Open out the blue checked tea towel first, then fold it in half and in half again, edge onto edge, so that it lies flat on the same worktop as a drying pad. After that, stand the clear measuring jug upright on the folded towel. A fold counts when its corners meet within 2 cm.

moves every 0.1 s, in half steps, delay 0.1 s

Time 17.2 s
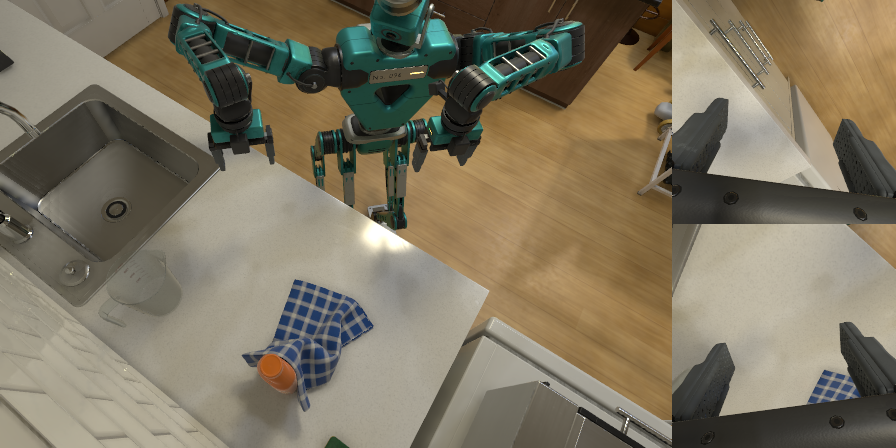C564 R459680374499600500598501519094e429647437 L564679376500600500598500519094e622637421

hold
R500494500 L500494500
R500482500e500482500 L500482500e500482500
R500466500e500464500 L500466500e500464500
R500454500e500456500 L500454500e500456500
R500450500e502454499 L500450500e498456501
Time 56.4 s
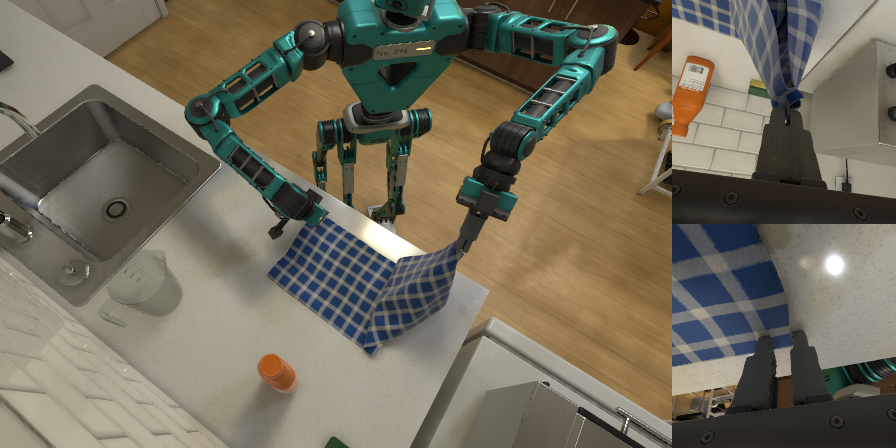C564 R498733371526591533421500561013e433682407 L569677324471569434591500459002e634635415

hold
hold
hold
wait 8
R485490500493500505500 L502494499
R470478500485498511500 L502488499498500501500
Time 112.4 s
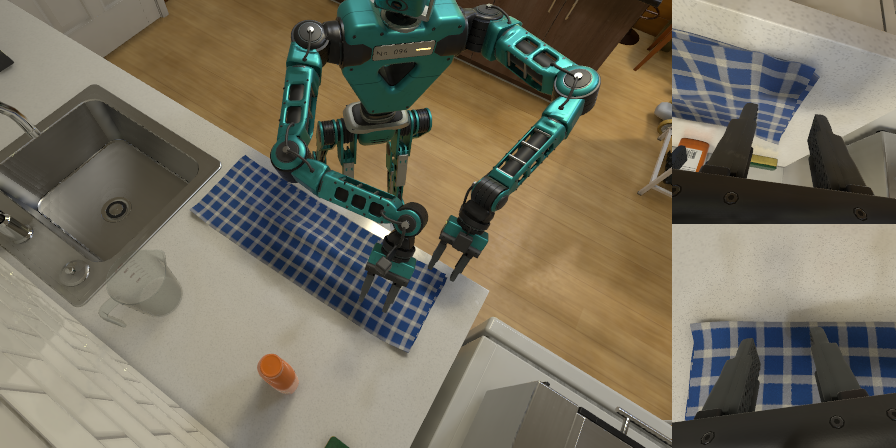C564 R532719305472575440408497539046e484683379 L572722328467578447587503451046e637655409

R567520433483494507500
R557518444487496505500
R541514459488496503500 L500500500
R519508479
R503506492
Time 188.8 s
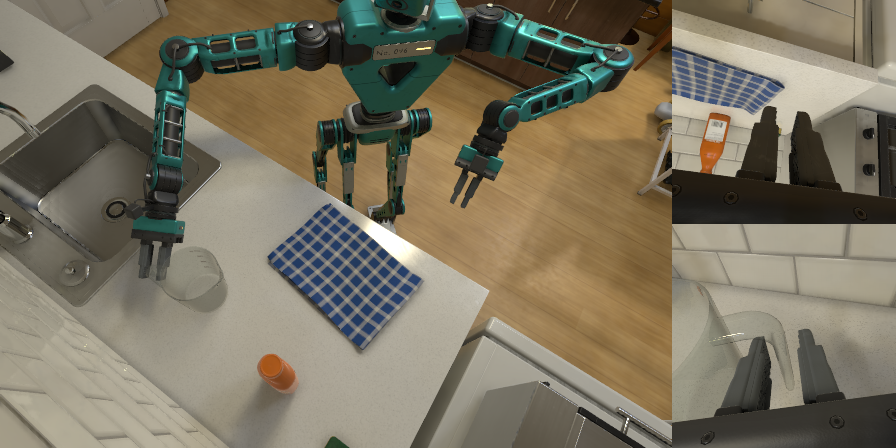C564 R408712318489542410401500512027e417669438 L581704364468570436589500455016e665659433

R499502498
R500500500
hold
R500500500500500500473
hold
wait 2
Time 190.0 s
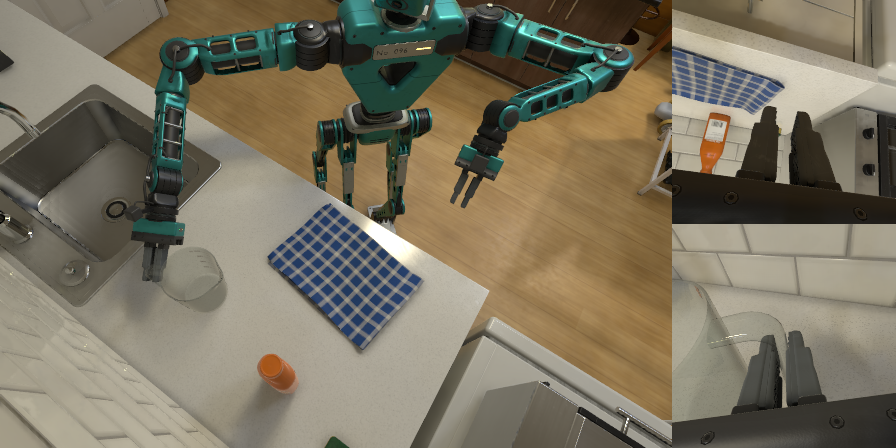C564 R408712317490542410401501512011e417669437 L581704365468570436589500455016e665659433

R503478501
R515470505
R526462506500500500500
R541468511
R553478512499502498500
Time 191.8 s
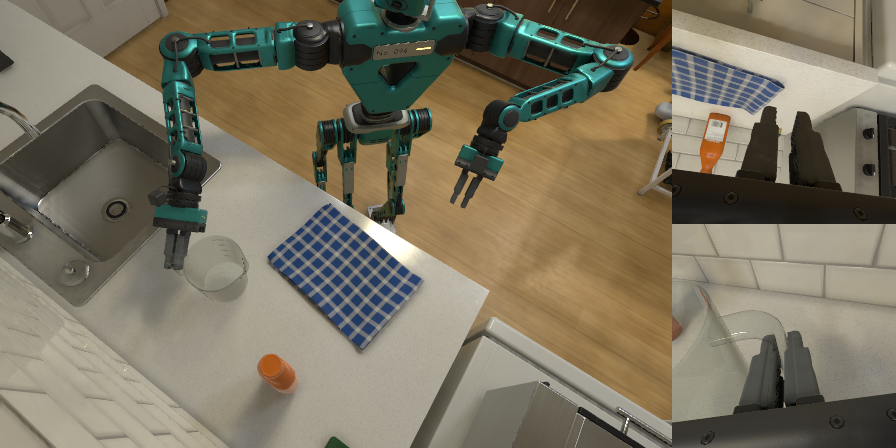C564 R422703321488543410401499513009e416668442 L581704364468570436589500455016e665659433

hold
R521500504499502498500
R545498509
R566498513500502500500
R578498515
R582500515499502498500
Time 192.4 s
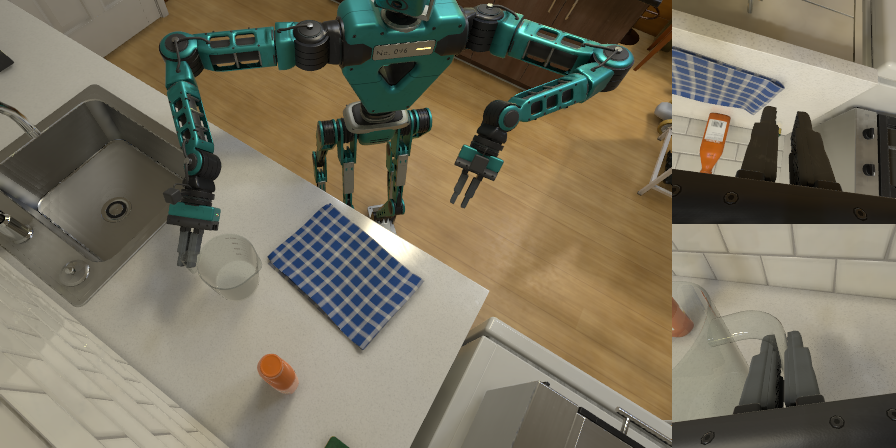C564 R431703323486543411401499515009e416668441 L581704364468570436589500455016e665659433

R583500517499502498500
R583500517499502498500
R585498516499502498500
R582498515500502500500
R582500515500502500500
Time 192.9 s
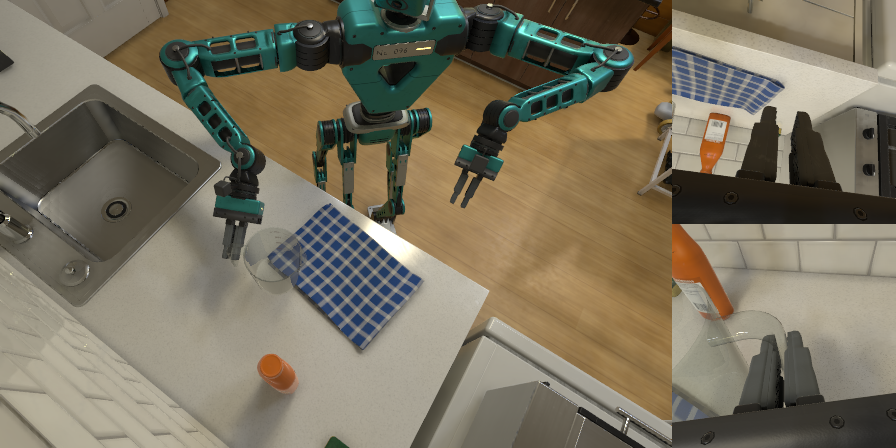C564 R454703327485542411401500517009e418668434 L581704364468570436589500455016e665659433

R582500515501502497500e519496442
R583498517499502498500e523494436
R583498517499504498500e531496430
R581500516e538498430
R573506513500502500500
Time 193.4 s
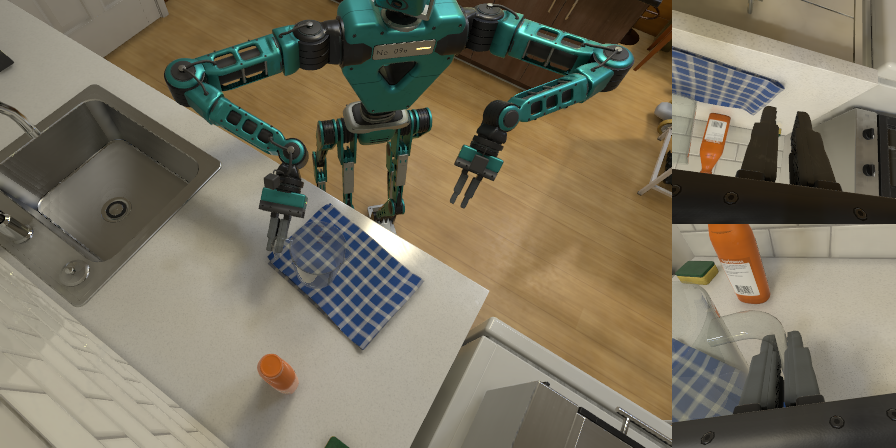C564 R477703332482542411402500520009e424668418 L581704365468570436589500455016e665659432

R559514512
R538518508
R519520503
R508524503
R505524502
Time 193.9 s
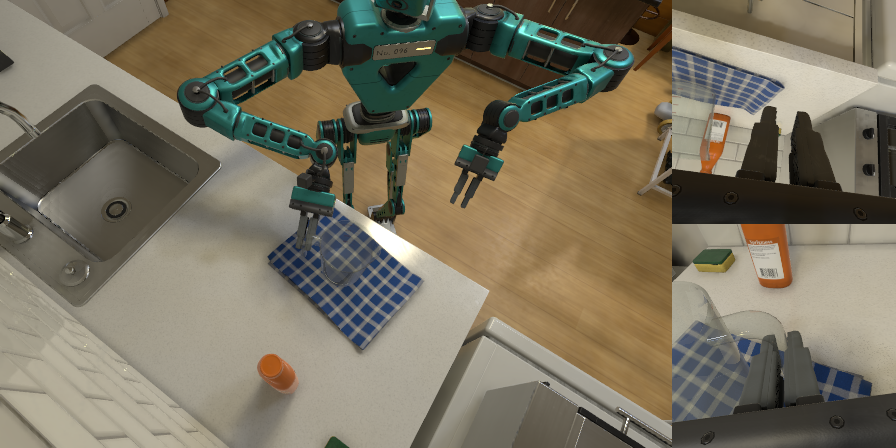C564 R491706334481542411402500521009e432669405 L581704364468570436589500455016e665659433

R505520502
R504514500
R502508499
hold
hold
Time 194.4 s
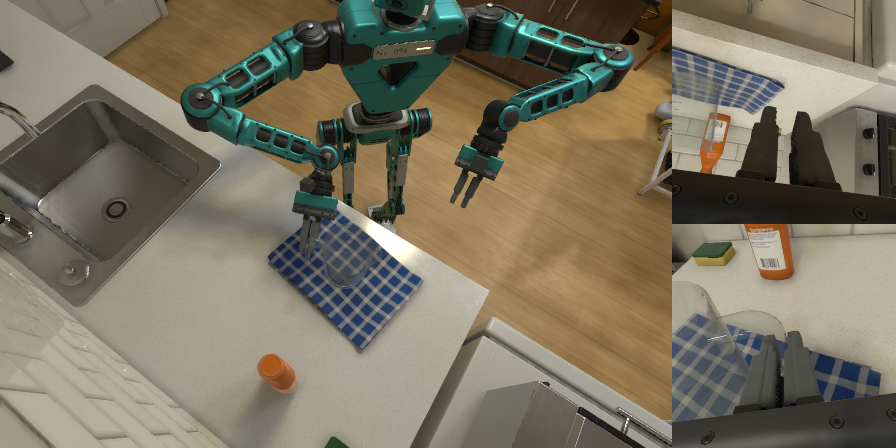C564 R492711335482542411402501521009e433671404 L581704365468570436589500455016e665659433

hold
R500504500503500503518
hold
hold
R500500500501500502500
hold
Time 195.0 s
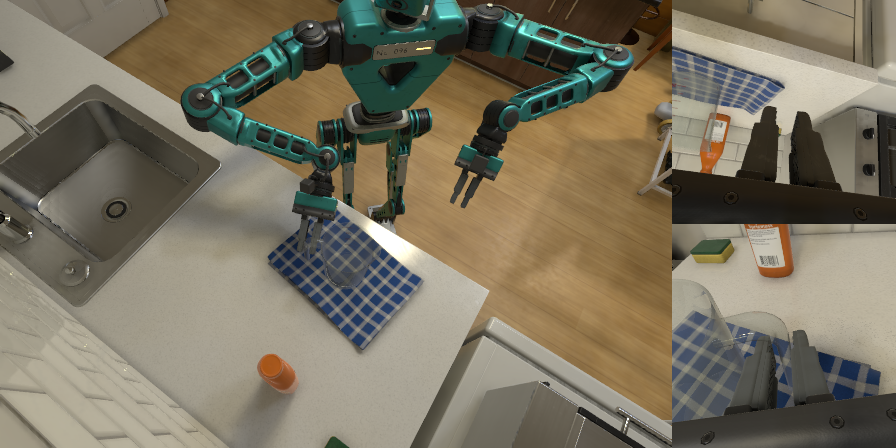C564 R492711335481543411402500521022e433671404 L581704364468570436589500455016e665659433

hold
hold
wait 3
R500498504
R502494514
R506488524
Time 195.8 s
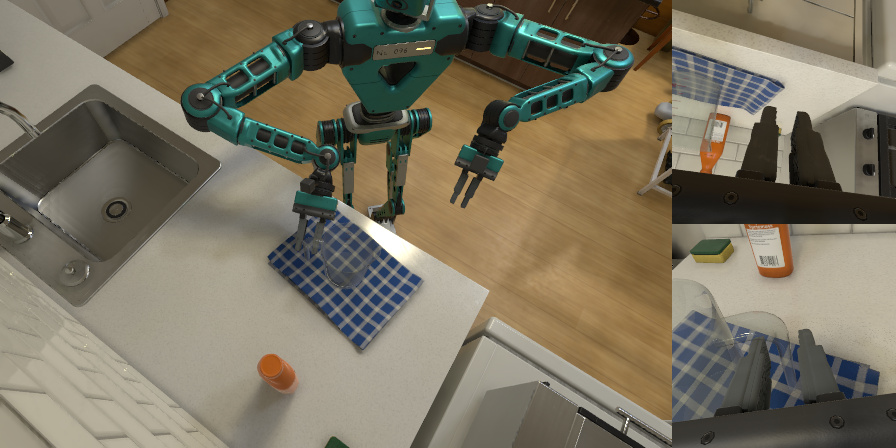C564 R492711335481542411402500521027e433671404 L581704364468570436589500455016e665659433

R510486533
R507484536503500501500
R503480538
R491472536509500501500
R476464536523502497500
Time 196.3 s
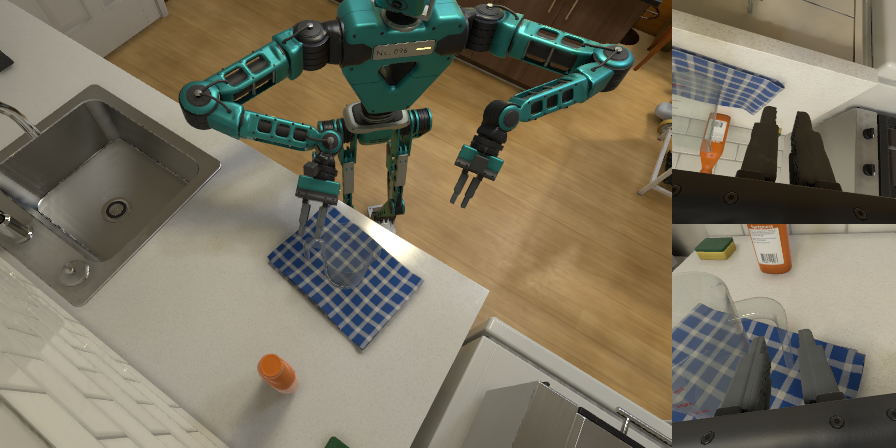C564 R493707344481543412402499521027e432670405 L581704364468570436589500455016e665659433

R465458536530502494500
R461456536532500493500
R464460533527500493500
R472466527524500494500
R484478518516500497500
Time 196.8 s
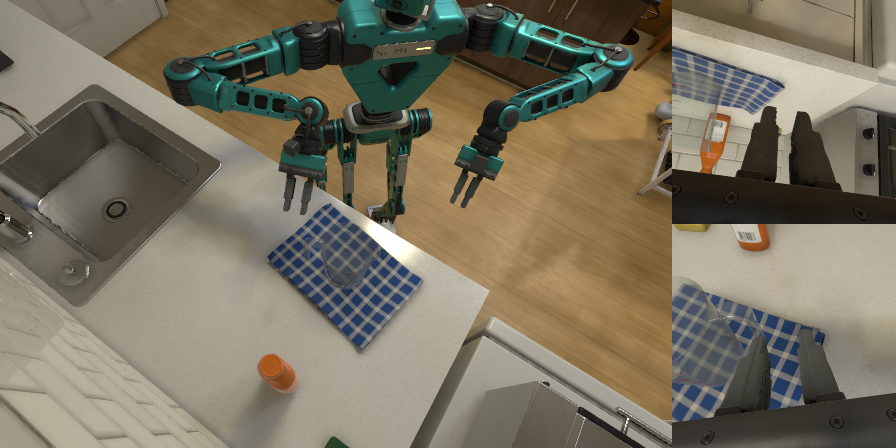C564 R484696354483564425402499521027e424664418 L581704365468570436589500455016e665659433

R492492508
hold
hold
hold
hold
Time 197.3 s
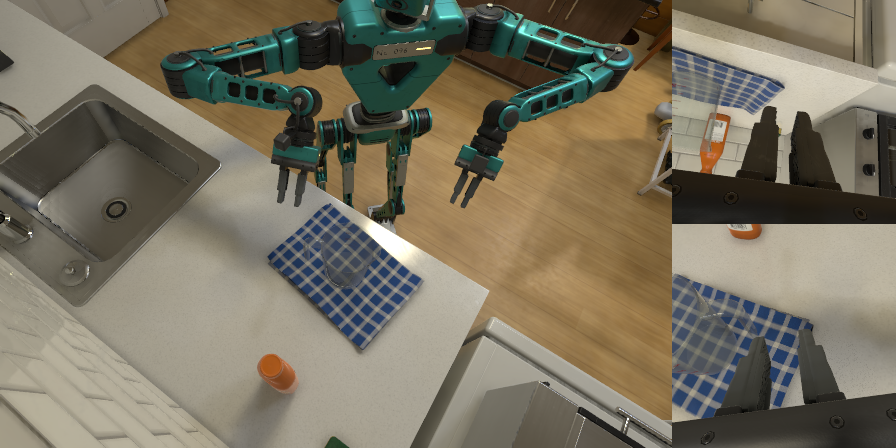C564 R482693356484570430402499521027e423664421 L581704364468570436589500455016e665659433

hold
hold
hold
hold
hold
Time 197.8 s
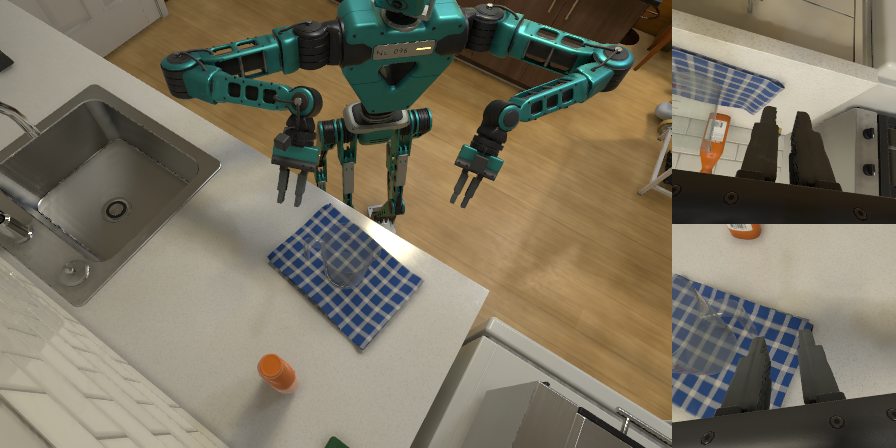C564 R482693356484570430402499521027e423664421 L581704364468570436589500455016e665659433

done
